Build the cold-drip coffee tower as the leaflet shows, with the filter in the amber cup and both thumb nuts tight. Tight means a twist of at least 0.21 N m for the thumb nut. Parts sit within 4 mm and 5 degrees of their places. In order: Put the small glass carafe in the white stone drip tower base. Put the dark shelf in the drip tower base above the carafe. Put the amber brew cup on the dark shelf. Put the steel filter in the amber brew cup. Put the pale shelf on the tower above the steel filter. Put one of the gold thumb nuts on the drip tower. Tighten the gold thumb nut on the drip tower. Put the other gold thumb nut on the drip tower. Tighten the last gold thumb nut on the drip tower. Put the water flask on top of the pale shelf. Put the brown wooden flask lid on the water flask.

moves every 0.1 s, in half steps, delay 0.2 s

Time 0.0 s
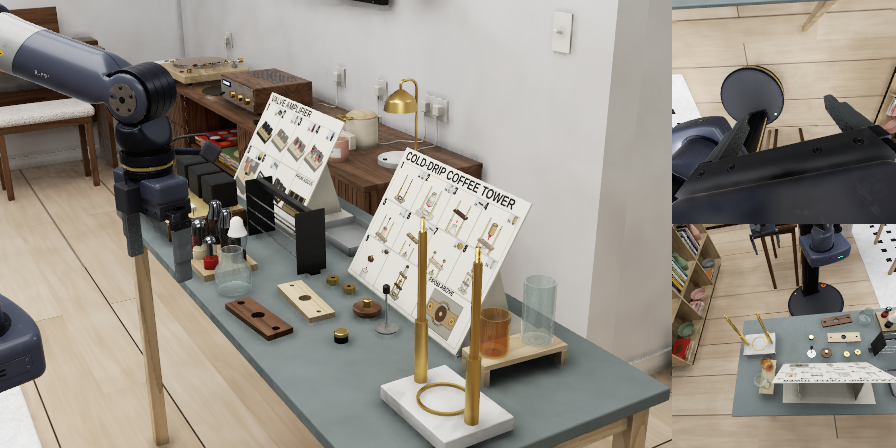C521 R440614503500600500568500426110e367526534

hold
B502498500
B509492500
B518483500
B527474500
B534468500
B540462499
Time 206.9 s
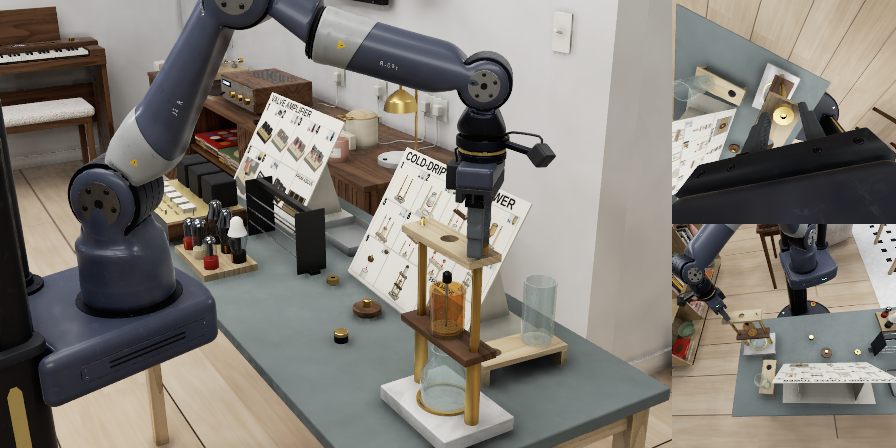C521 R549615512499600498471498404042e471527531

R498500500500440500500
R498498500500440502500
R498498500500444502500
R498498502500468500500
hold
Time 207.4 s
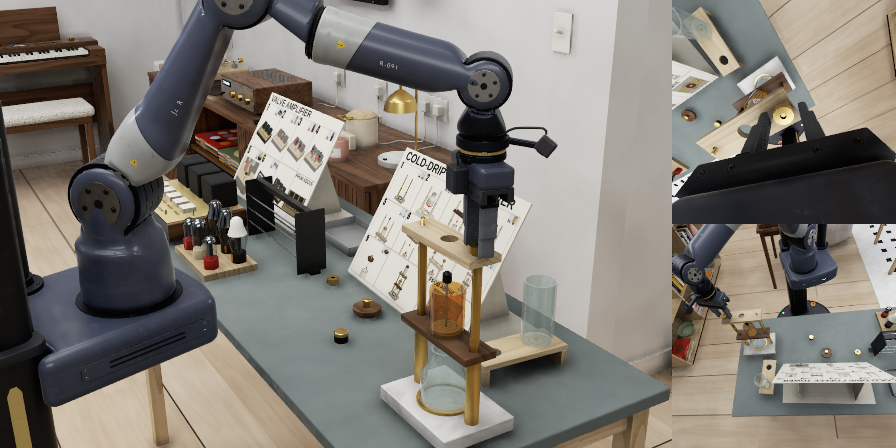C521 R549615512499600497528498404042e471527531

hold
hold
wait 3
R498500500500500500496
hold
R500500500500500500496
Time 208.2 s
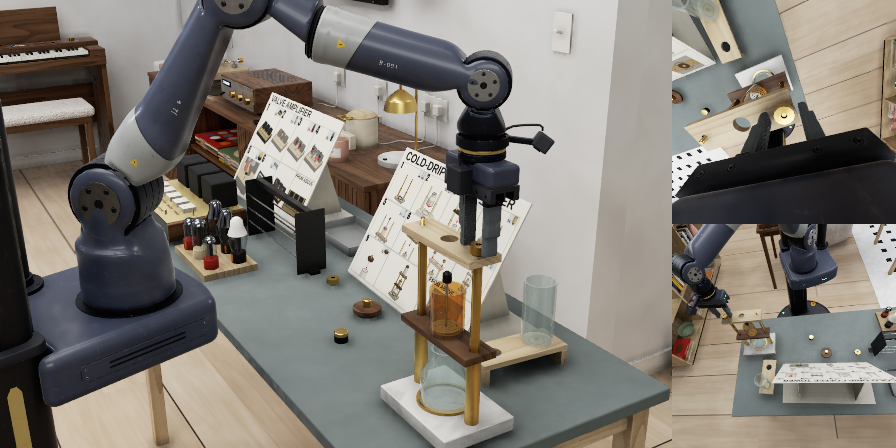C521 R549615512500600497541498409041e471527531

R500498500
R498498500500500500496
hold
R498500500500500500496
hold
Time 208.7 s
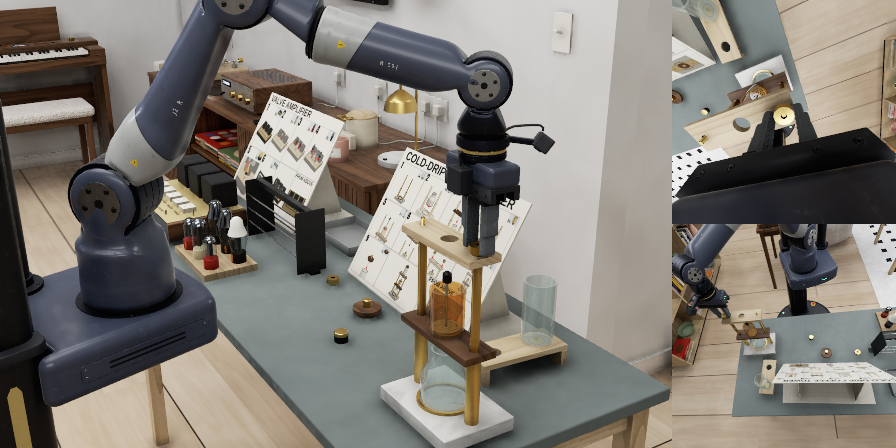C521 R549615512500600497541498409030e471527531

R498498500500500500496
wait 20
R498498500500510500500
R498498500500540498500
R498498500500568498500
R500500500500580498500
R500500500500580498500
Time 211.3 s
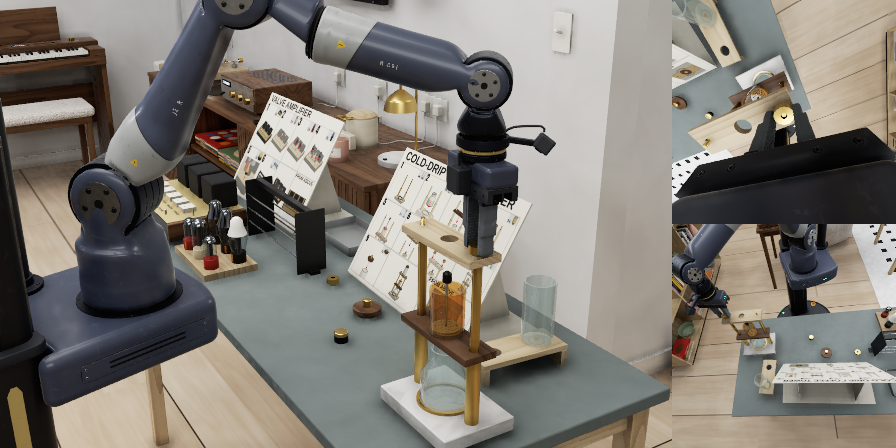C521 R549615512499600498530498405027e471527531

R498500500500580498506
R498500500500574500500
R498498500498556500500
R498498500498536500500
R498498500500528500500
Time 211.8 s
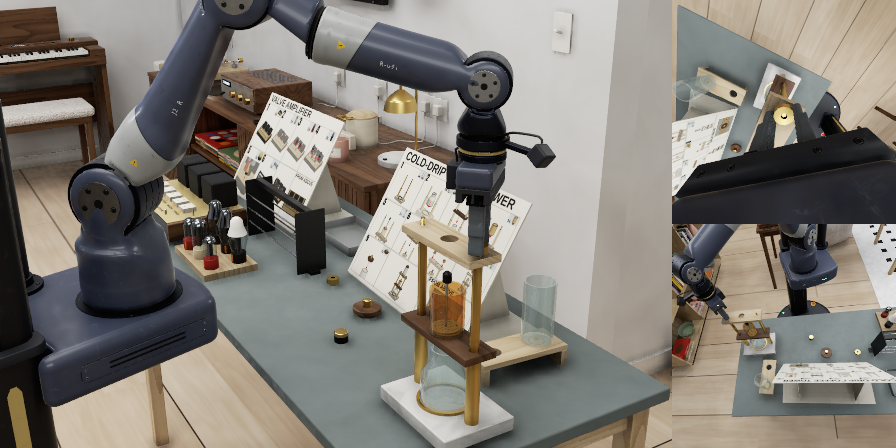C521 R549615512499600499459498409028e471527530

R498500500500528500500
R498500500500528498500
R498500500500526498500
R498498500500526500500
R498498500500526500500
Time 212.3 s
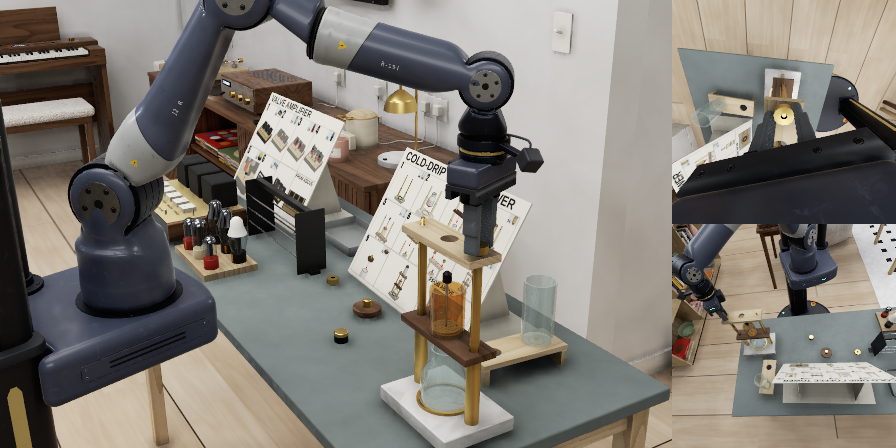C521 R549615512499600498435498424028e471527530

R498498500498534500500
R498500500498554500500
R498500500500572500500
R498500500500574498500
R498498500500554500500
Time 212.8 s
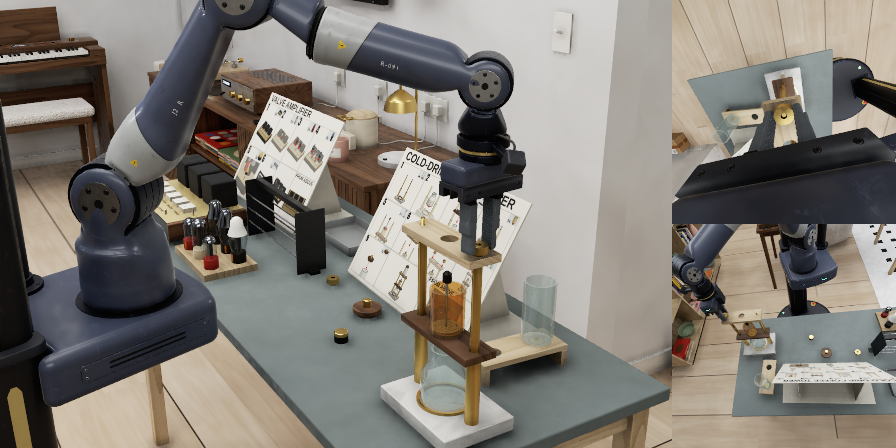C521 R549615512499600498414498449028e471527531

R498498500500536500500
R498498500500528500500
R498498500498528500500
R498500500498528500500
R498500500500528500500
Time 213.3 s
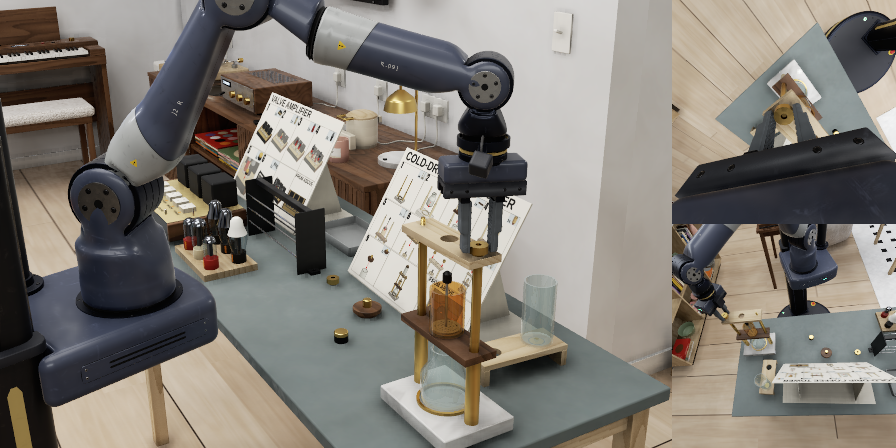C521 R549615512499600499400499494027e471527530

R498500500500526500500
R498500500500526500500
R498498500500494500500
hold
hold
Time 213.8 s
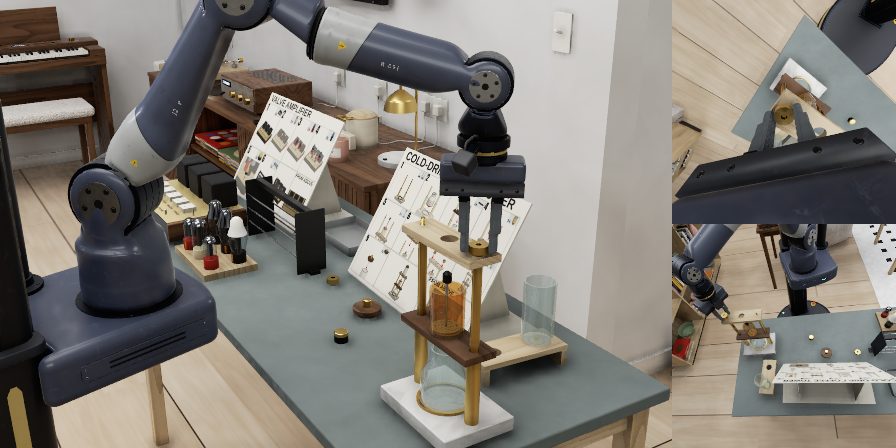C521 R548615512499600499402499518028e472527530

hold
hold
R498498500500500500515
R498498500500500500514
hold
hold
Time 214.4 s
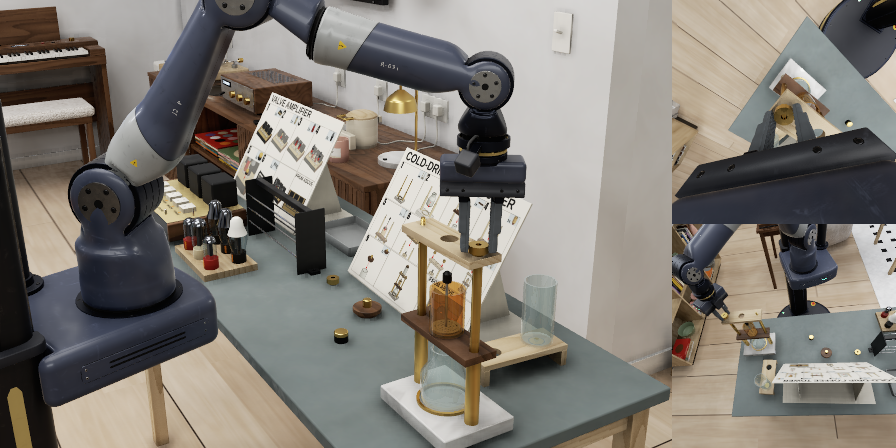C521 R548615512499600499401499511030e471527530

hold
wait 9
R498500500500492500500
R498500500500470500500
R498500500500448500500
R498498502500440500500
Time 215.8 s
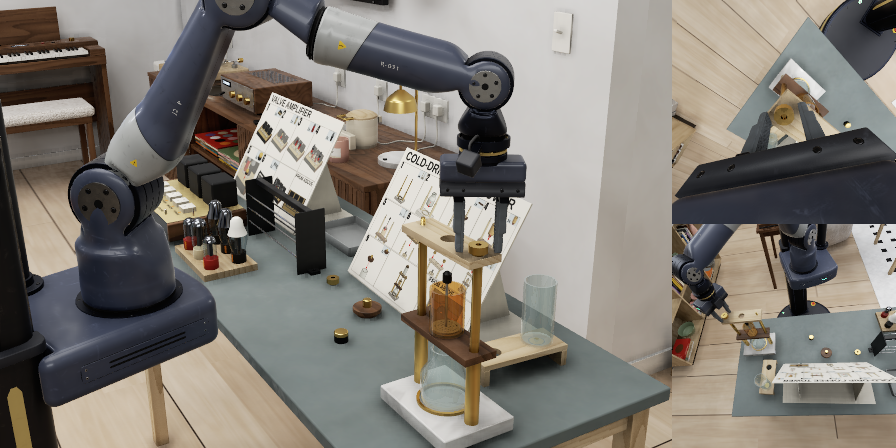C521 R548615512499600499400499506041e471527530

R498498502500438502500
R500498500500436502500
R500500500500444500500
R498500500500470500500
hold
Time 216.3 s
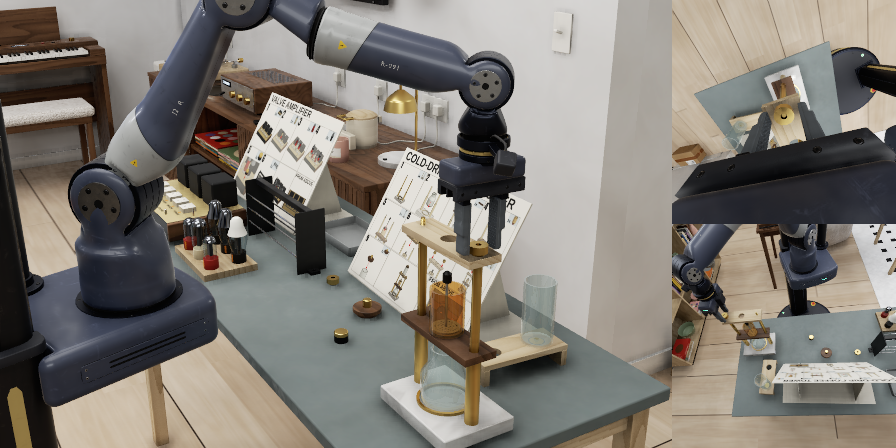C521 R549615512499600498412498452041e472527531

R498498502500500500500
hold
hold
hold
hold
R498498500500500500492
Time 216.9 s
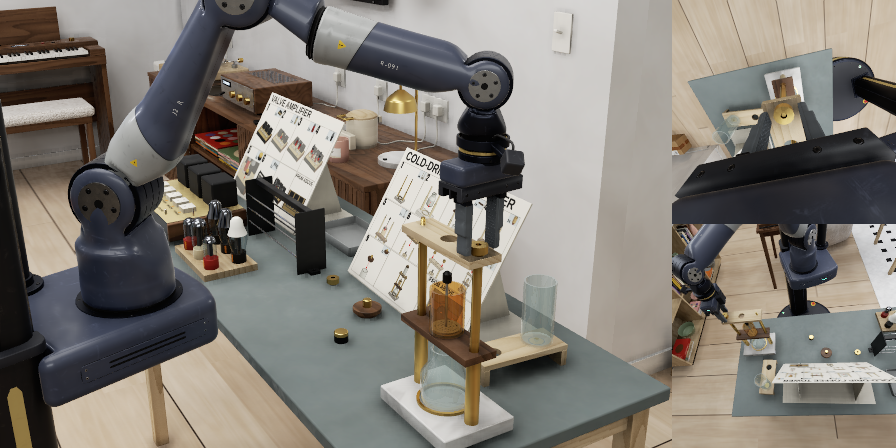C521 R549615512499600498416498445041e471527531

hold
hold
R498500500500500500492
hold
R498500500500500500492
hold
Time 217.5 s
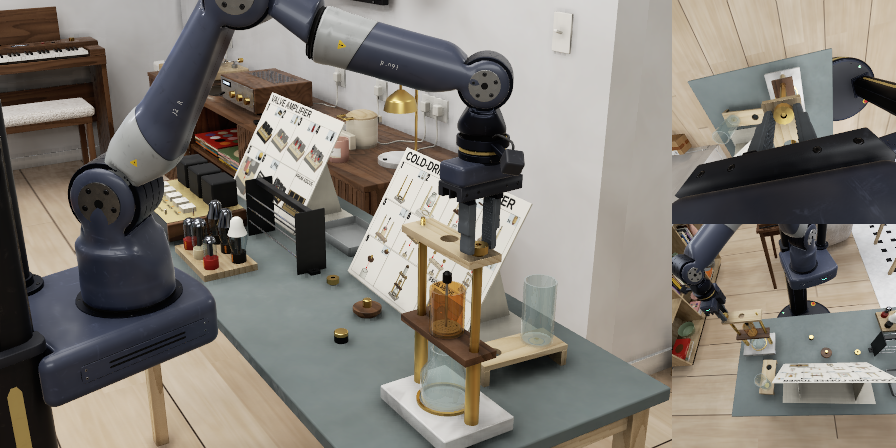C521 R549615512499600498416498445028e471527531

R498500500500500500492
hold
hold
hold
hold
hold
hold
R498498500
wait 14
R498498500500502500500
R498498500500510500500
R498498500500520500500
R498498500500522500500
R498498500500494500500
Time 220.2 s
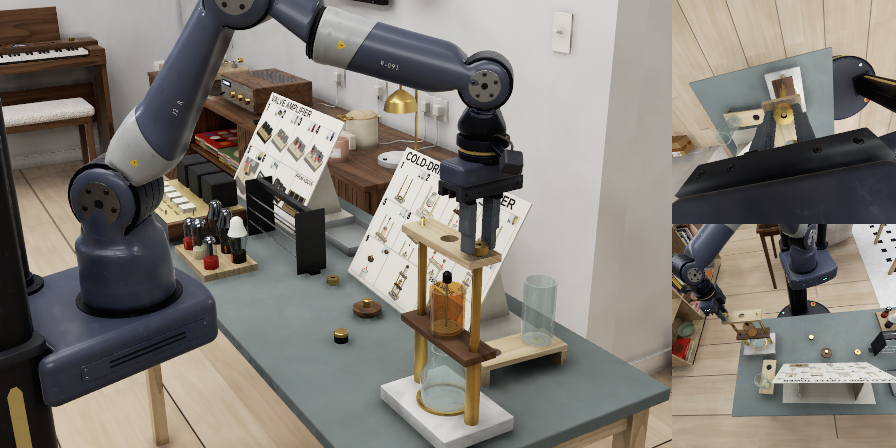C521 R549615512499600498414498448027e471527531

hold
hold
hold
hold
R498498500500498500515
hold
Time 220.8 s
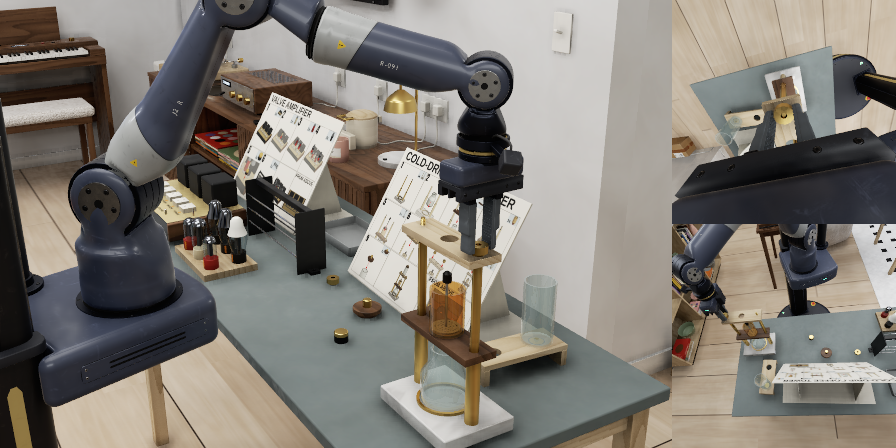C521 R549615512499600499414498448027e471527531

hold
hold
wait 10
R498494500
R498488500
R498478500
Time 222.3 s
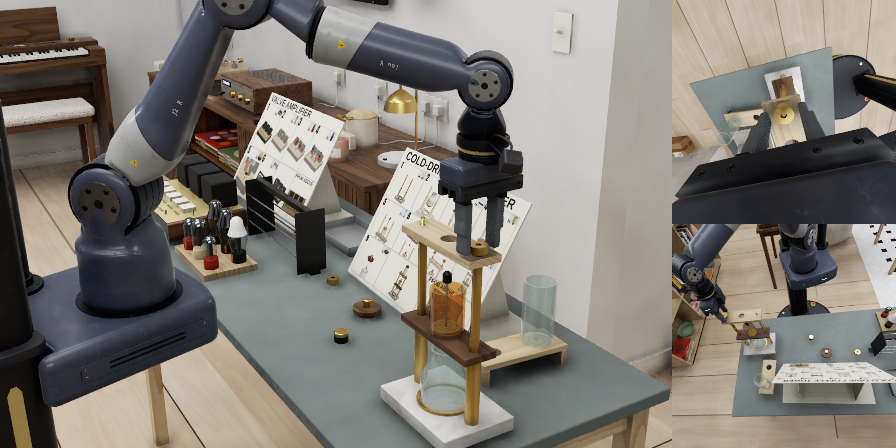C521 R548615512499600499415498447042e471527531

R498470502
R498464508500496500500
R495464518500492500500
R484476543500482500500
R473490565500470500500
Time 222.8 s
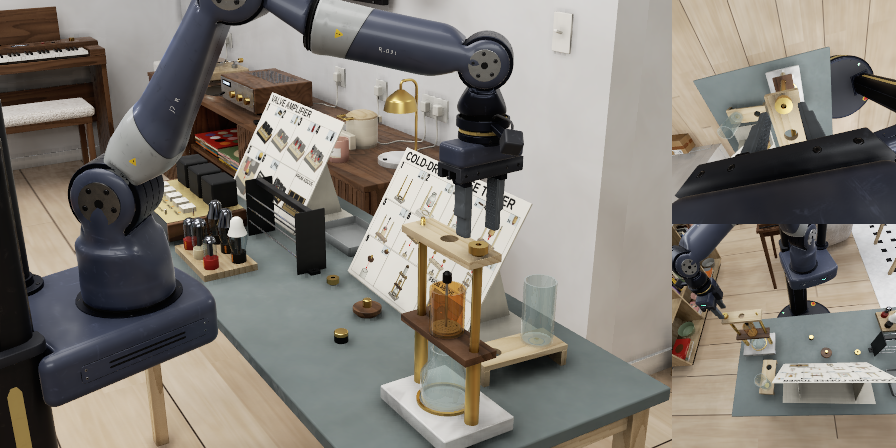C521 R548608513499600499416498446042e469525531

R470498576500464500500
R468502578500462500500
R470502578502462500500
R470500578502462502500
R470498580502462502500
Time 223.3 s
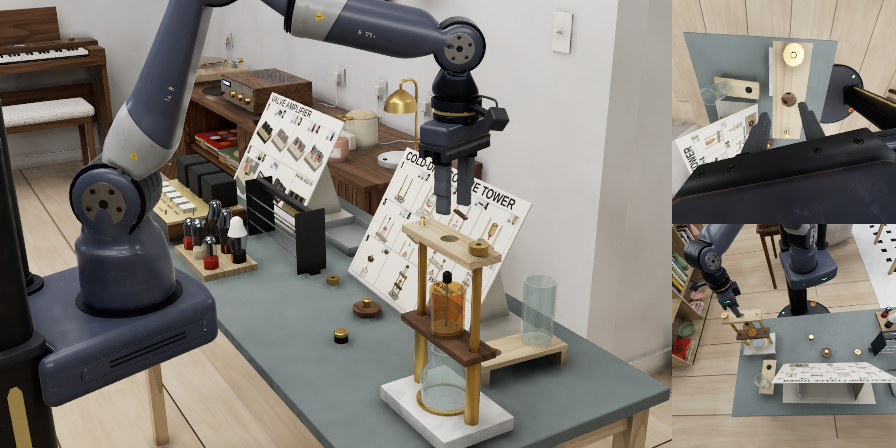C521 R541606531499600498435498424042e462520538

R470498582502464500500
R468500582502462500500
R468500578500462500500
R468500576500464500500
R468502576502462500503
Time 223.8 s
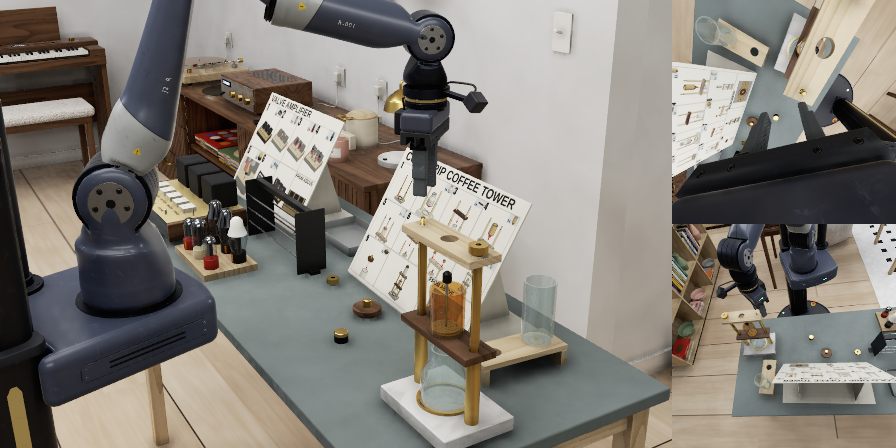C521 R533606553500600499466499406042e455517546

R468508578502462502500
R470512578502462502500
R472516577502462500500
R473522573502464500503
R473528571500464500496
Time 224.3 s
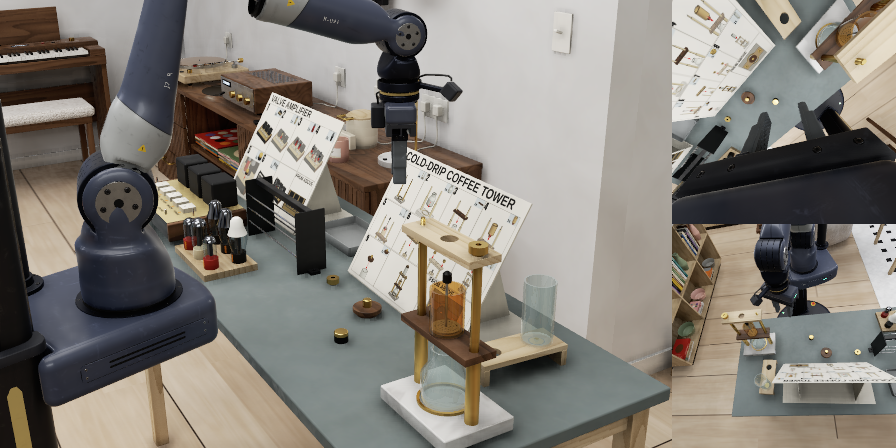C521 R525608574500600499502499400042e451515552

R475532571500462500495
R473538571502462500500
R473542567502462500500
R473546567502462500500
R475548567500462500500
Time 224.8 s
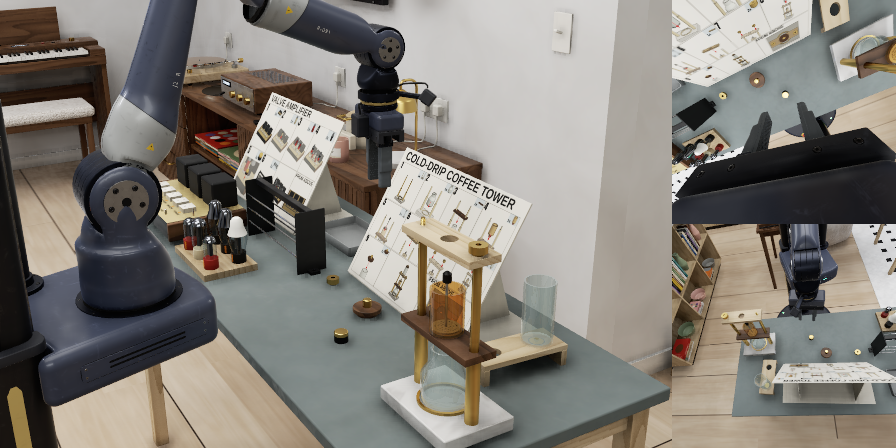C521 R518617594500600499536499407040e452517559

R475550569500462500500
R473550571502464500503
R473552569502464500500
R473554569500462500496
R473556569500462502500
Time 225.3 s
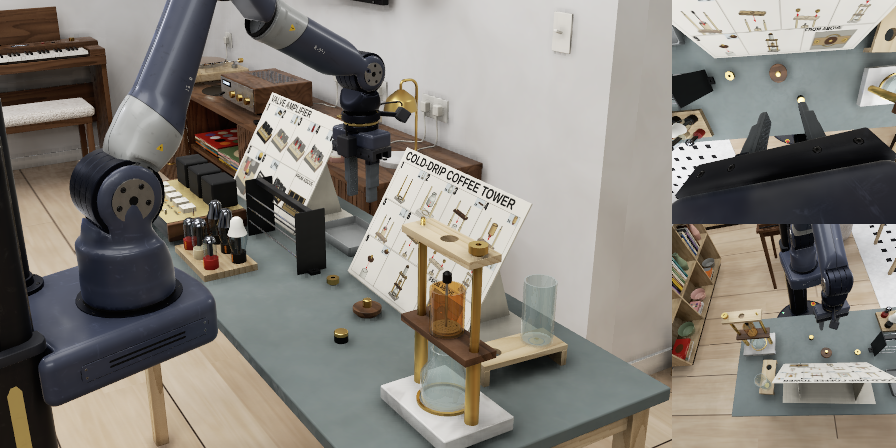C521 R511631613500600499566499425043e456522571

R471554569502462500500
R471554567502462500500
R469554566502464500500
R473554561502466500500
R476556553500468500500
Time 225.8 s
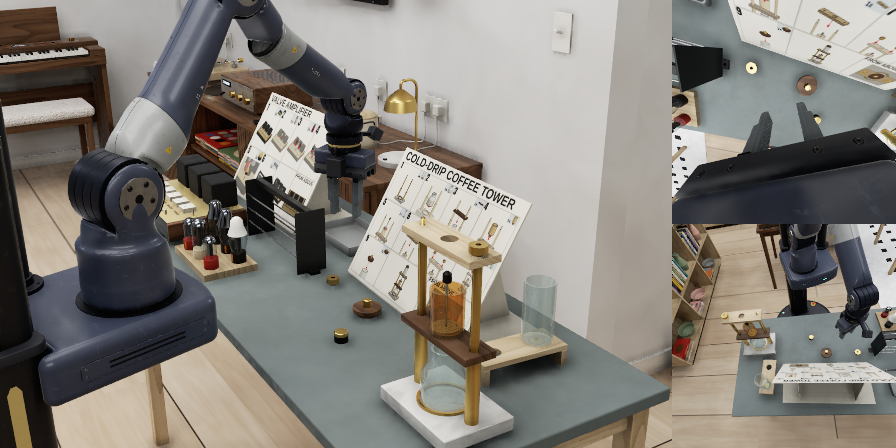C521 R504646632500600499588500453038e459531585

R482556543500474500500
R486556537502476500500
R489560529502480500500
R493562524502484500500
R493564520500484500500
